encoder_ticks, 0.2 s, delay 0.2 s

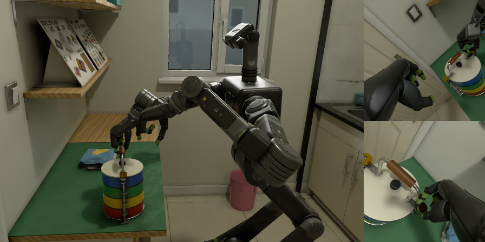R joints 75 2 -65 86 37 -91 54, 530 97 202, 0 0 -100, 97 26 0, 1, tips 1 35 125, 29 57 125, 7 45 70, -10 42 62, -22 41 56. L joints 62 78 -28 127 76 -77 34, 427 313 341, 21 -4 -98, -96 20 -21, 26, tips 15 -18 124, 15 -75 125, 6 -44 74, -10 -40 66, -21 -39 60. Torso joints 270. Base. Camera 432 1233 700, -11 -94 -31, -99 11 3
2906,2073,1304,3021,2472,1018,2664,1,1,35,125,29,57,125,7,45,70,-10,42,62,-22,41,56,2754,2936,1725,3495,2915,1166,2429,26,15,-18,124,15,-75,125,6,-44,74,-10,-40,66,-21,-39,60,270,0,0,2048

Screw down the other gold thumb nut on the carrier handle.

2906,2073,1304,3020,2472,1019,2663,0,13,41,123,22,52,122,7,45,70,-10,42,62,-22,41,56,2754,2936,1725,3494,2915,1167,2429,26,16,-18,124,15,-76,125,6,-44,73,-10,-40,66,-21,-39,60,270,0,0,2048
